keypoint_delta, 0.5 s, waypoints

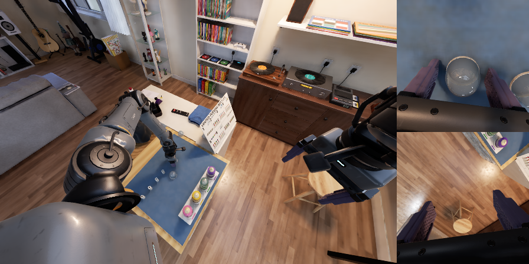R 253 311 97, 0 100 0, -42 0 91, 94. L -186 941 414, 0 100 0, 11 0 -99, 76. Base. Camera 1735, 0 81 58, 100 0 0

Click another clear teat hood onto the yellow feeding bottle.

R500500500 L500500500496500537504500464 B500500500
